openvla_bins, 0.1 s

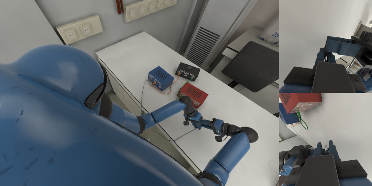R 421 203 719, -53 -2 85, 52 78 35, 24. L 392 226 712, 53 77 34, 52 2 -85, 14. Base. Head 42 58. Camera 794, 0 -53 -85

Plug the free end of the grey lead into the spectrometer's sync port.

133 130 120 126 130 127 65 128 127 128 129 127 128 0 128 128 128 128 128
